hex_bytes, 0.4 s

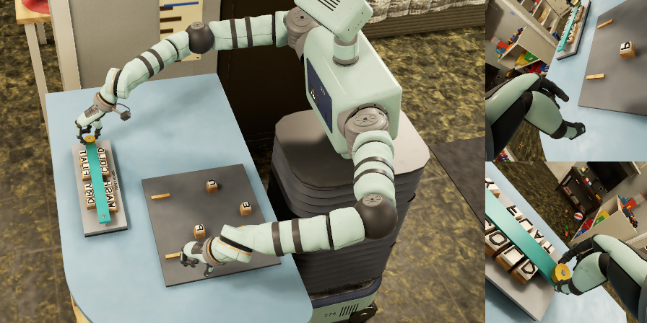R -344 1254 1261, -1 100 0, -94 -1 -33, 12, tips 4 22 105, 18 56 105, 5 37 59. L -17 1204 805, 0 100 0, 90 0 -43, 27, tips 12 -12 104, 13 -67 105, 5 -36 62. Base. Camera 1308, 5 72 69, 100 -8 0

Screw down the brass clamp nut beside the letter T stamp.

800800800800800800D2C80975781B7D68A381A800800800800800800800800800A8F800800800800800800800800800800800800
